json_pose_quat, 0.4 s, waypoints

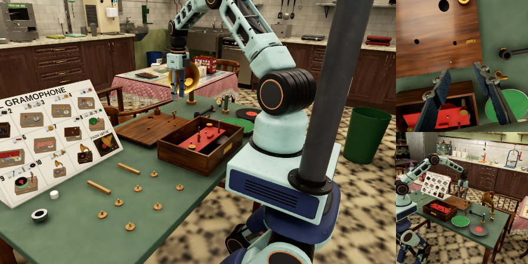R 565 -294 171, 0 0 -100, 9 -100 0, 50. Base. Camera -115 661 530, 46 -78 -42, -85 -52 3
{"arm": {"position": [0.565, -0.294, 0.171], "rotation": [0.001, -0.999, -0.043, 0.001], "gripper": 0.050}, "base": [0.000, 0.000, 0.000]}

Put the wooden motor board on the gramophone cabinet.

{"arm": {"position": [0.600, -0.298, 0.171], "rotation": [0.003, -0.963, -0.270, -0.001]}}
